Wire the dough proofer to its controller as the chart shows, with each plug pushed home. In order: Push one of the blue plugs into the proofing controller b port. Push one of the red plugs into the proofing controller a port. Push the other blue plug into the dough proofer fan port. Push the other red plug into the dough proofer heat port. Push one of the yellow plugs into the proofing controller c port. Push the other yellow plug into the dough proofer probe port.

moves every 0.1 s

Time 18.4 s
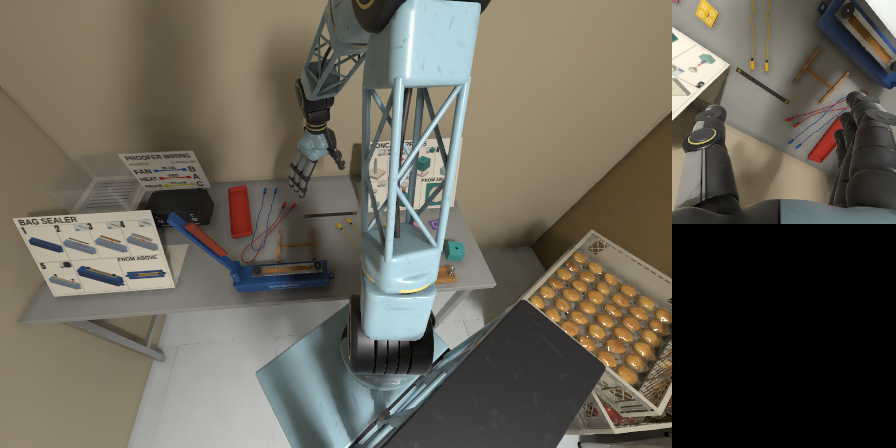C552 R486657420500600500420500440152t500408676i530590678m500590678r470590678e520515336 E463552

hold
E507500
E526501
E554503
E586505
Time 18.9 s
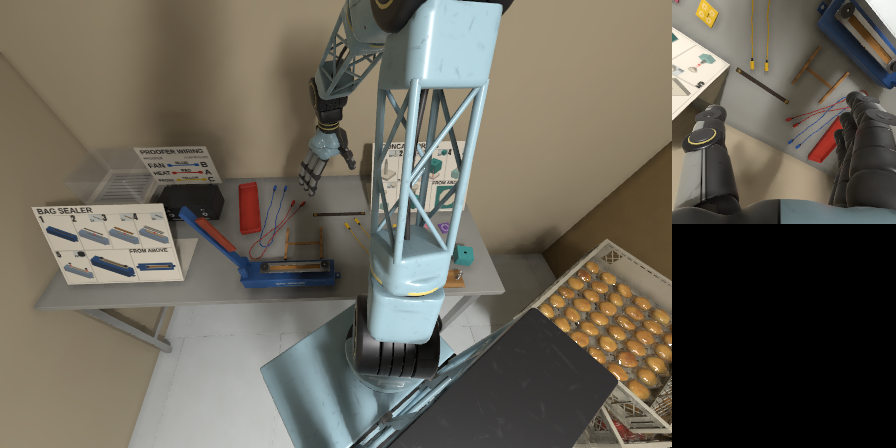C553 R500657420500600500416500446152t500408676i530590678m500590678r470590678e528515335 E467552

E616506
E642508
E661508
E671509
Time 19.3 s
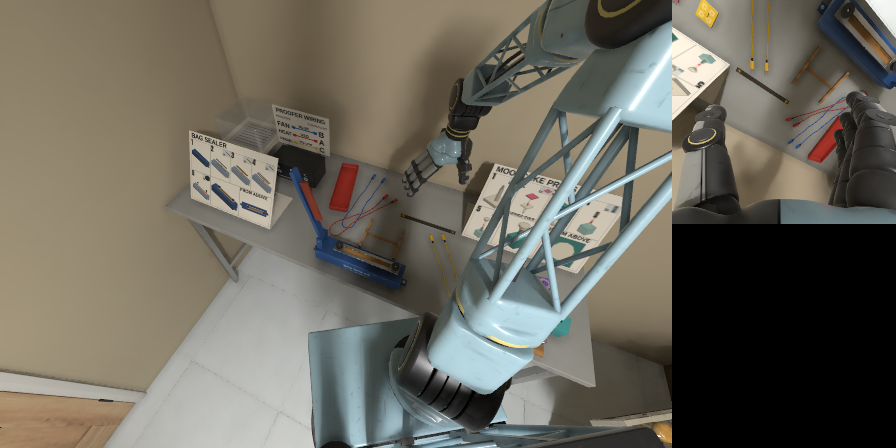C554 R594656396500600500400500494152t500408676i530590678m500590678r470590678e576514308 E497554

E673509
E666509
E651508
E628507
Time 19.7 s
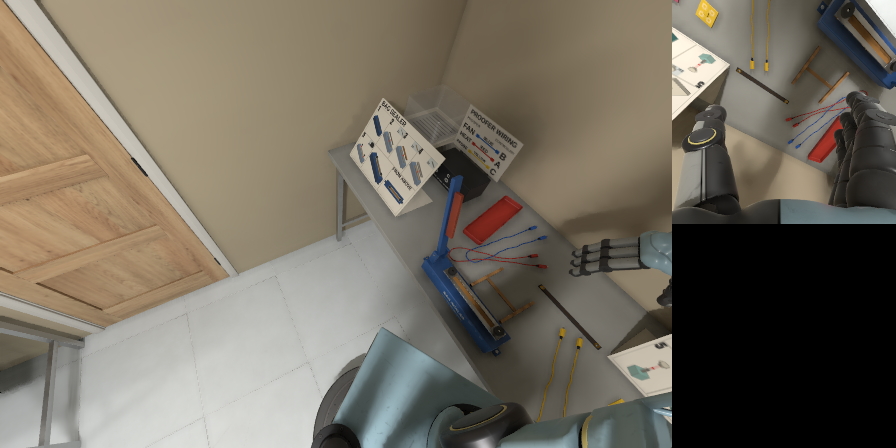C556 R678655299500600500419500559152t500408676i530590678m500590678r470590678e608513243 E537556

E599505
E565503
hold
hold
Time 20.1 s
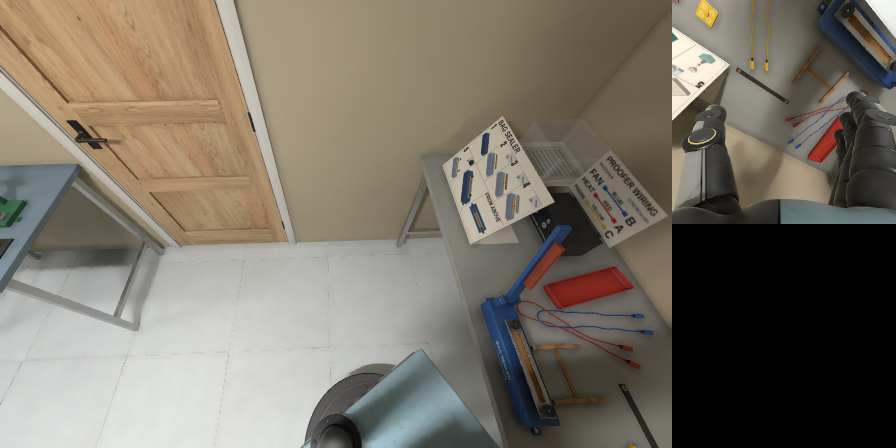C557 R690655236500600500444500583152t500408676i530590678m500590678r470590678e605513206 E556557

hold
hold
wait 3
R500498500
R500494500e500494500
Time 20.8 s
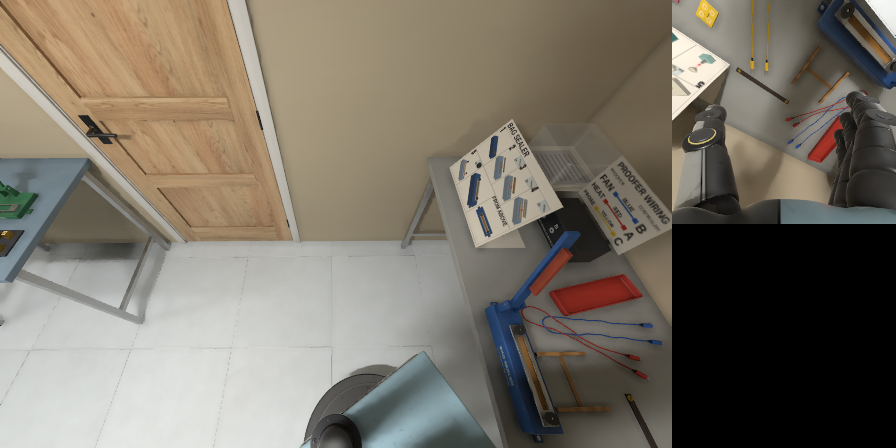C557 R690655232500600500446500584152t500408676i530590678m500590678r470590678e605513204 E557557

R500488500e500487500
R500481500e501481500
R500477500e499478500
R500471500e496476500
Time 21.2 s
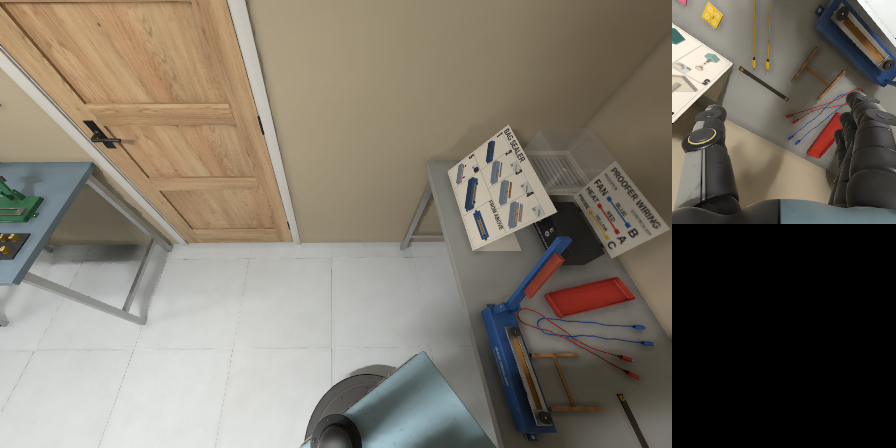C557 R690654232500600500446500584152t500408676i530590678m500590678r470590678e605514204 E557557

R499473500e497477500
R500476500e499478500
R500481500e502479500
R500480500e501478500
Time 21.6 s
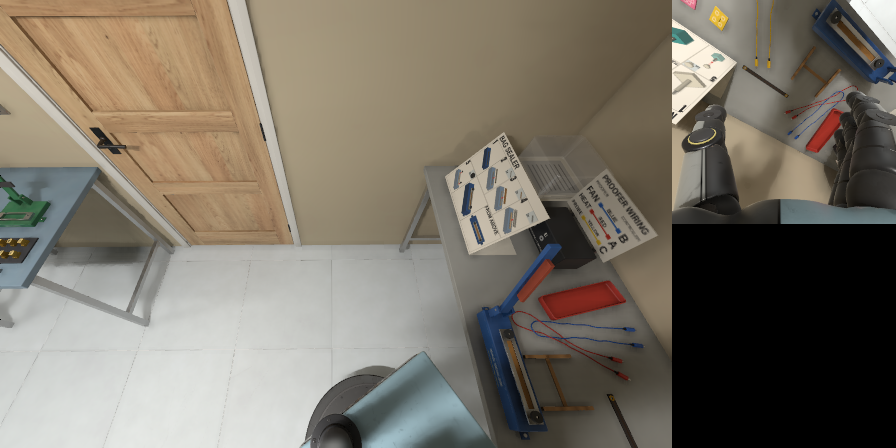C557 R690653232500600500446500584152t500408676i530590678m500590678r470590678e604514204 E557557

R499478500e500478500
R500478500e500478500
R500478500e501478500
R500478500e501477500
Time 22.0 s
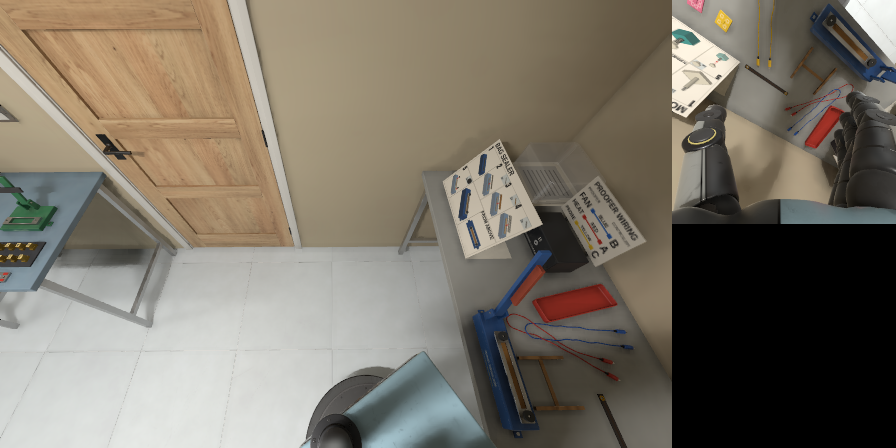C557 R690653233500600500446500584152t500408676i530590678m500590678r470590678e604514204 E557557

R500476499e500476500
R500476499e500477500
R500478500e500478500
R500479501e501479500
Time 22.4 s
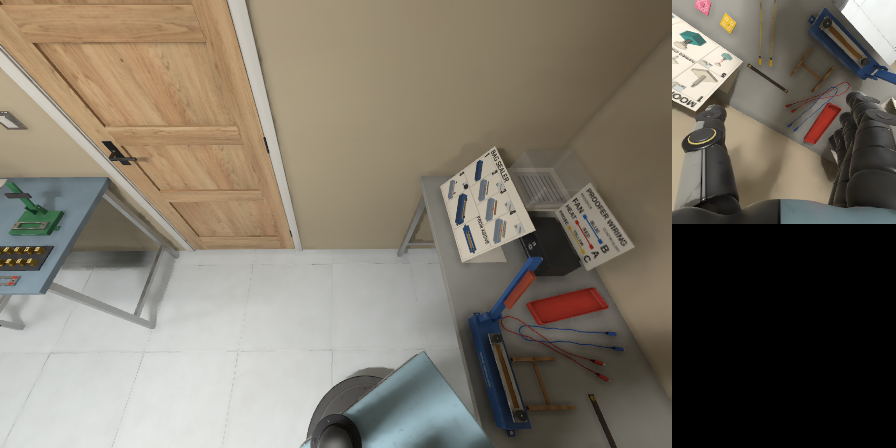C557 R690653232500600500446500584152t500408676i530590678m500590678r470590678e604514204 E557557

R500479500e500478500
R500478500e500478500
R500481500e502479500
R500487500e504482500
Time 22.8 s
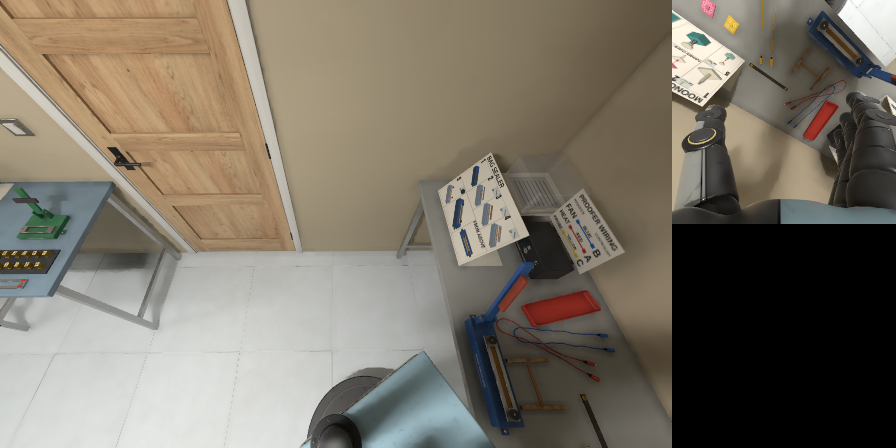C557 R691654232500600500446500584152t500408676i530590678m500590678r470590678e604514204 E557557

R500494500
hold
hold
hold
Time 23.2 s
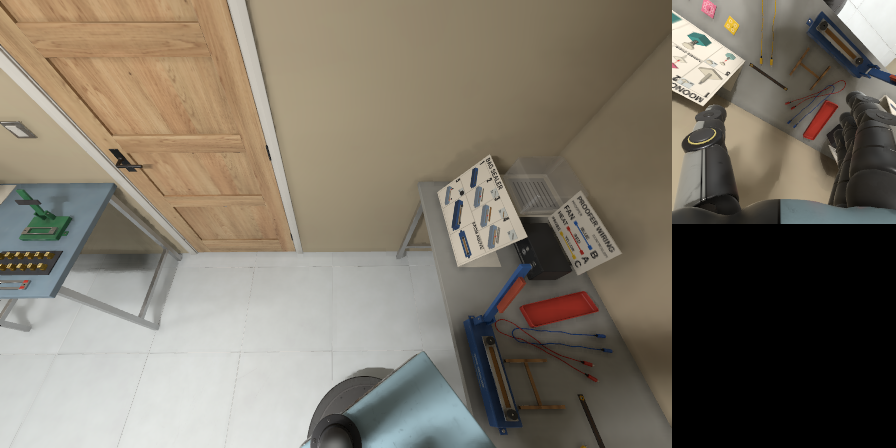C557 R690655232500600500445500584152t500408676i530590678m500590678r470590678e605513204 E557557

hold
hold
B500500501
B500500506
B500500515
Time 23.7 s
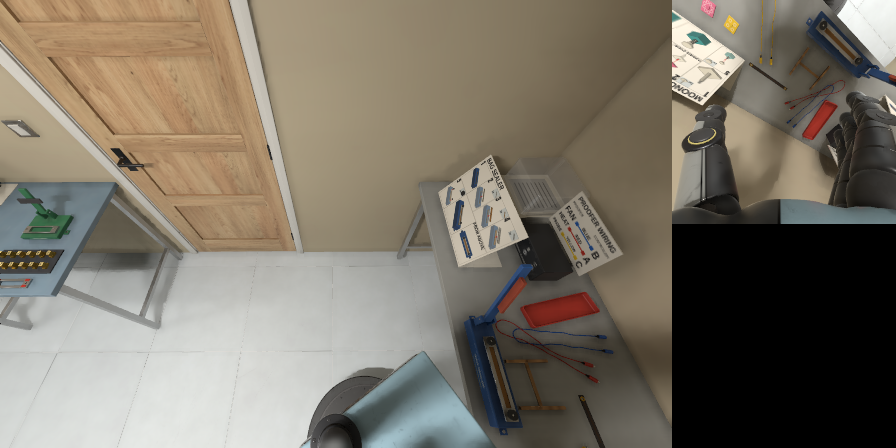C557 R690655233500600500446500584152t500408676i530590678m500590678r470590678e605513204 E557557

B500500525
B500500535
R499499501 B500500543
B500500551
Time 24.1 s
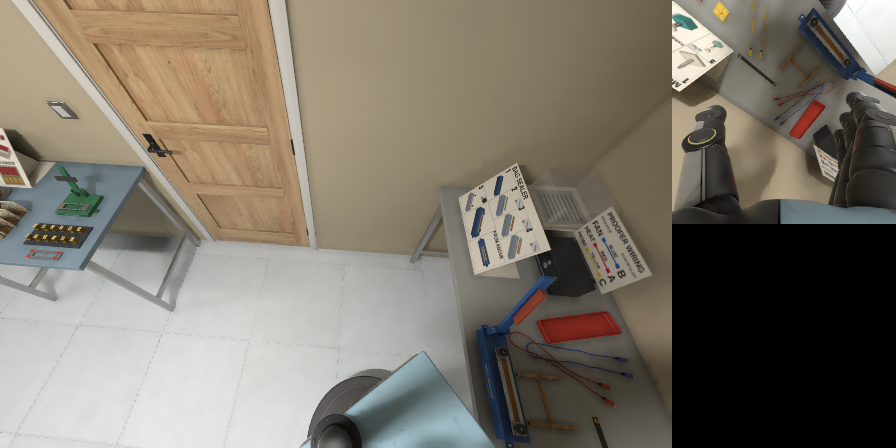C557 R690655233500600500445500584152t500408676i530590678m500590678r470590678e605513203 E557557

R499500501 B500500559
B500500566
R500500501 B500500571
R500499501 B500500575
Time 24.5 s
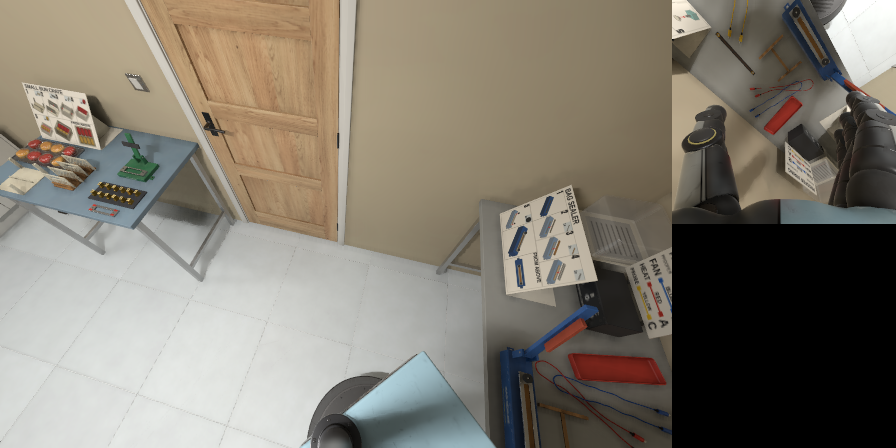C557 R690655233500600500445500584152t500408676i530590678m500590678r470590678e605513203 E557557

B500500580
B500500583
B500500584
B500500584
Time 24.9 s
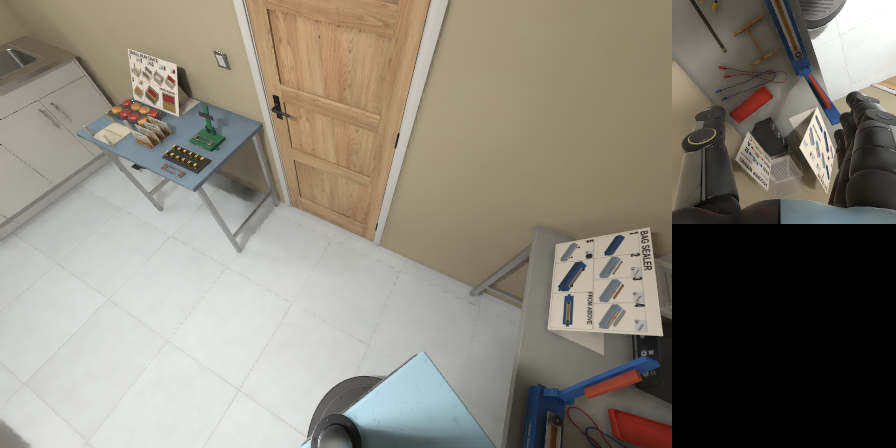C557 R690655233500600500445500584152t500408676i530590678m500590678r470590678e605513203 E557557

B500500583
B500500582
B500500579
B500500575
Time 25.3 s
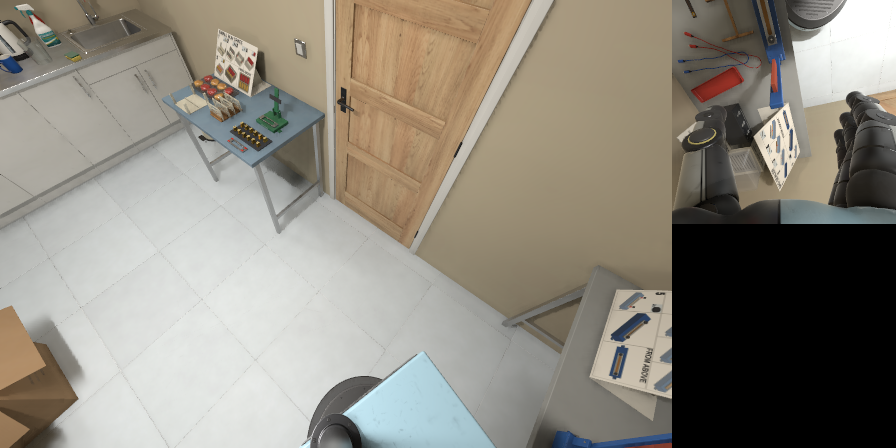C557 R690655233500600500446500584152t500408676i530590678m500590678r470590678e605513203 E557557

B500500569
B500500563
B500500557
B500500549
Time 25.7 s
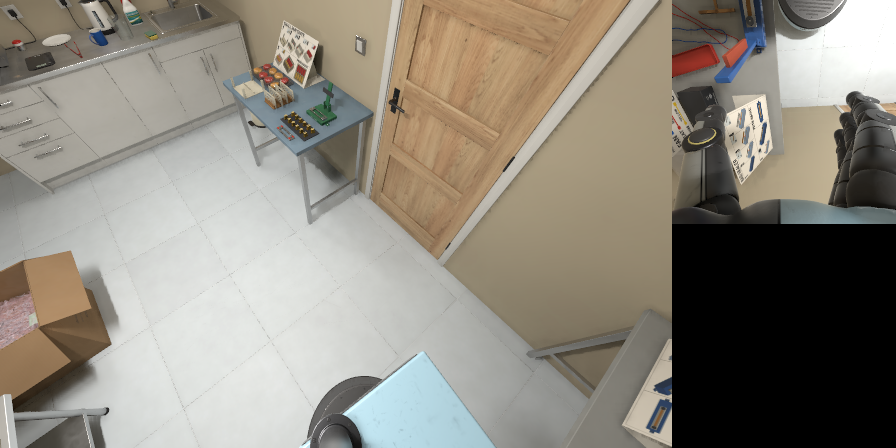C557 R690655233500600500446500584152t500408676i530590678m500590678r470590678e605513203 E557557

R500500499 B500500541
B500500532
B500500523
R500500499 B500500513
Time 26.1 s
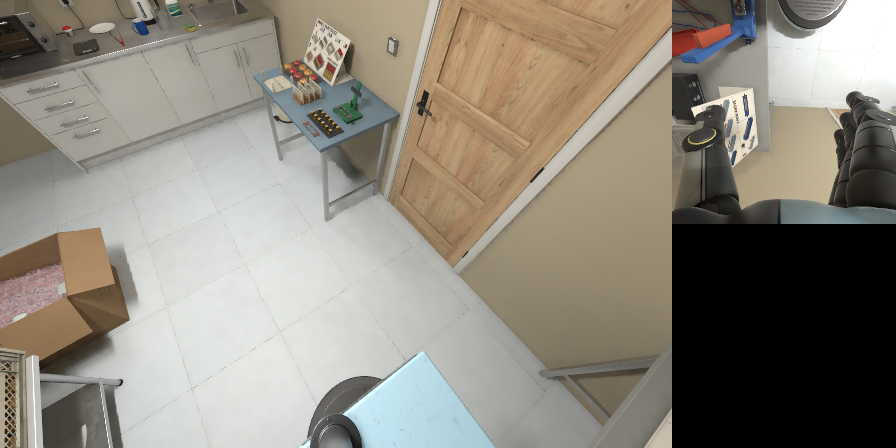C557 R690655233500600500446500584152t500408676i530590678m500590678r470590678e605513204 E557557

R500500498 B502500504
B508500500
B517500499
B527500500
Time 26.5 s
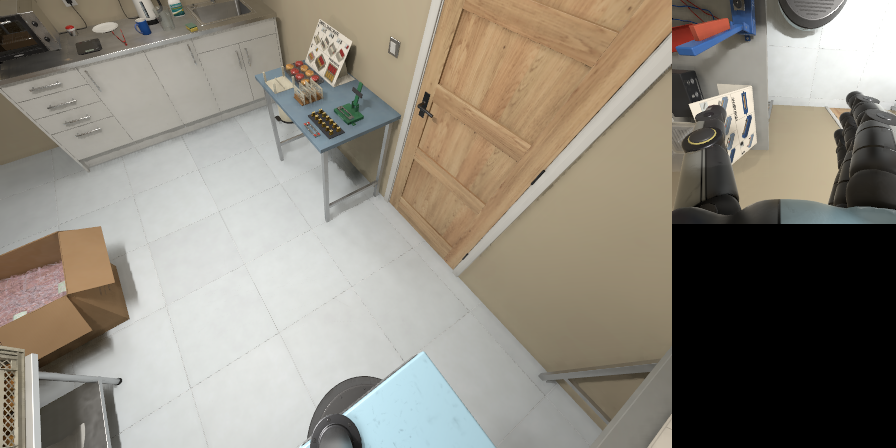C557 R690655232500600500446500584152t500408676i530590678m500590678r470590678e604513204 E557557

R502501502 B536500500
B545500500
B553500499
B560500500
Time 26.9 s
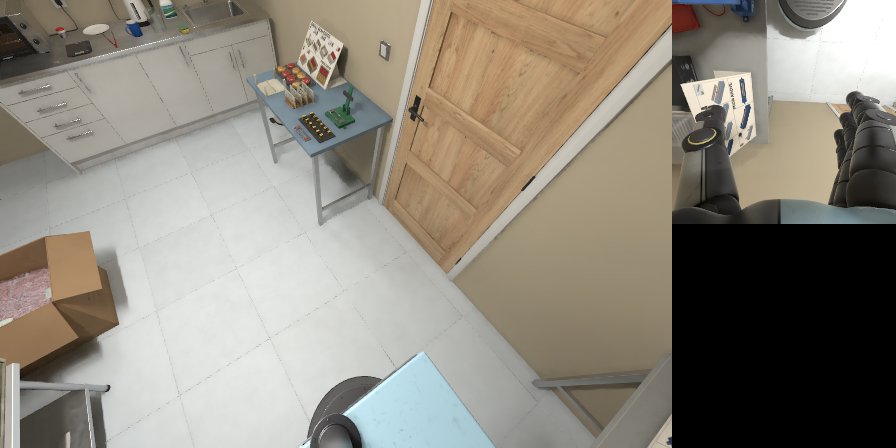C557 R690655232500600500446500584152t500408676i530590678m500590678r470590678e603513203 E557557

B566500500
B571500500
B574500500
B576500500
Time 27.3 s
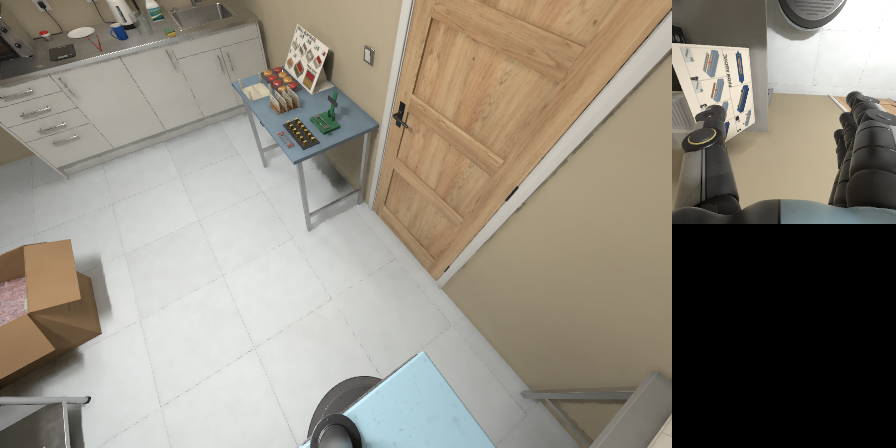C557 R690655232500600500446500584152t500408676i530590678m500590678r470590678e602513202 E557557

B576500500
B575500500
B573500501
B569500500
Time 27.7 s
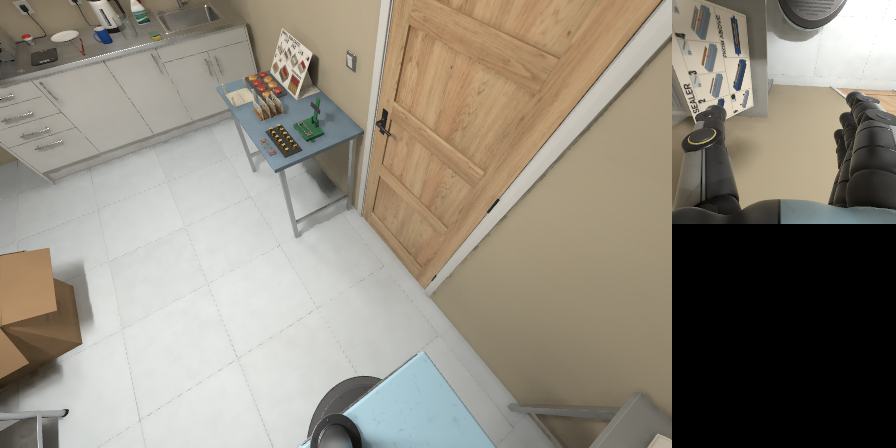C557 R690655232500600500446500584152t500408676i530590678m500590678r470590678e602513202 E557557

B564500500
B557500500
B550500500
B542500500
